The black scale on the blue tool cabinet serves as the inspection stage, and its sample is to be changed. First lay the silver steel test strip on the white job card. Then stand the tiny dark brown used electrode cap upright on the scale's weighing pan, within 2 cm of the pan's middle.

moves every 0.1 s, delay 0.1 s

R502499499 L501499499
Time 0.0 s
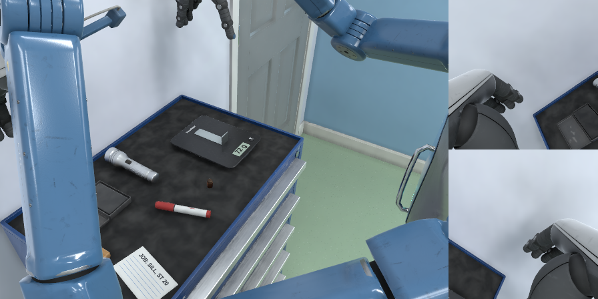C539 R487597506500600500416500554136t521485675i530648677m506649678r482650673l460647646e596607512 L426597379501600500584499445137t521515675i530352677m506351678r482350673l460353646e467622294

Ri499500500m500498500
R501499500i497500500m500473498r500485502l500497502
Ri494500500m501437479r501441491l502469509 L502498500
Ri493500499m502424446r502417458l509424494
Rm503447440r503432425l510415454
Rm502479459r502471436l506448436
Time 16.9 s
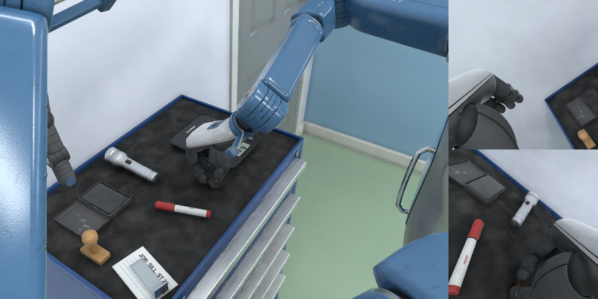C539 R489666428500600500415500552000t521551676i522582678m509562600r486557589l470556580e575580506 L431583353501600500584499446137t521515675i530352677m506351678r482350673l460353646e468599257

Rm500500496r500501496l500501497
Rm500500496r500501496l500501497
R501497500m500500496r500501496l500501497
R501489500m500500496r500501496l500501497
R502481501m500501496l500501497
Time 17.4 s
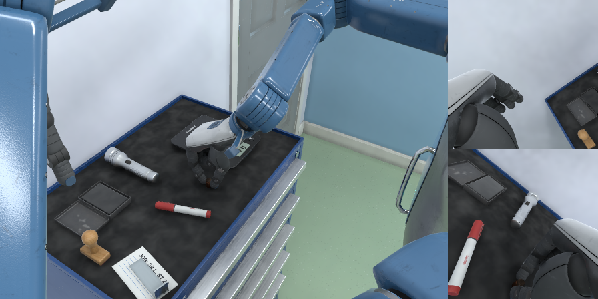C539 R489665427500600500415500552000t521551676i522582678m509562594r486558583l469558575e575580506 L431582353501600500584499446137t521515675i530352677m506351678r482350673l460353646e468599257

R502476503r499502498e503485503
R501476504m500502498
R501484503
hold
hold
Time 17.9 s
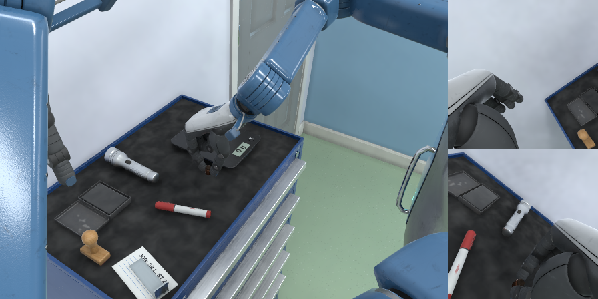C539 R489655429500600500415500552001t521551676i522582678m510564589r486560580l469559572e576574507 L431582353501600500584499446137t521515675i530352677m506351678r482350673l460353646e468598257

R501498502
R502489510
R502479520
R502479533e525486515
R502486543e532490518
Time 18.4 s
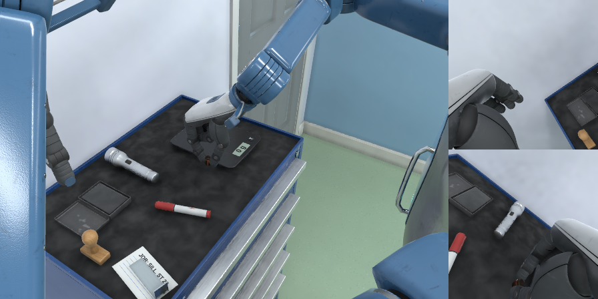C539 R489650434499600500415499552001t521551676i522582678m510564589r486560580l469559572e580571509 L431583353501600500584499446137t521515675i530352677m506351678r482350673l460353646e468598257

R501492549e535496519 Le500500500
R501496550e536500518
R501499548e531500514
R502503545e527503511
R501505539e523503509
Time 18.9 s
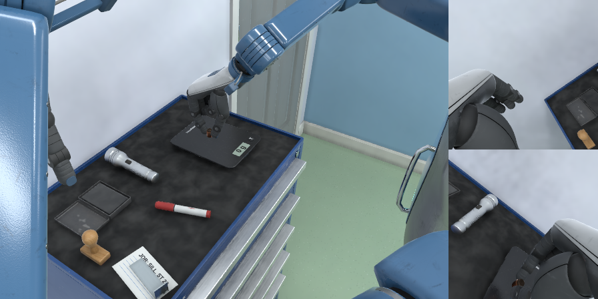C539 R489648460500600500415500552001t521551676i522582678m510564589r486560580l469559572e598568518 L431582353501600500584499446137t521515675i530352677m506351678r482350673l460353646e469598256

R502513533
R501517523
R502520516
R502520507
R502517503
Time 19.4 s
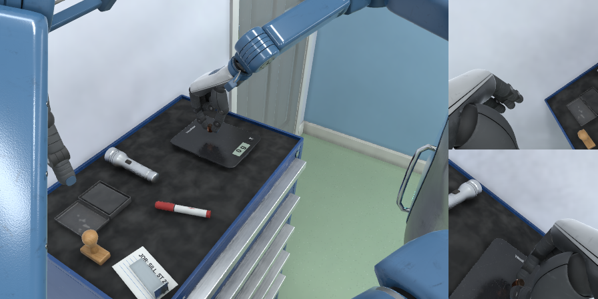C539 R490656474500600500415500552001t521551676i522582678m510564589r486560580l469559572e607572522 L431582353501600500584499446137t521515675i530352677m506351678r482350673l460353646e469598256

R501513500
R501508500
R502504500
R502501500
hold
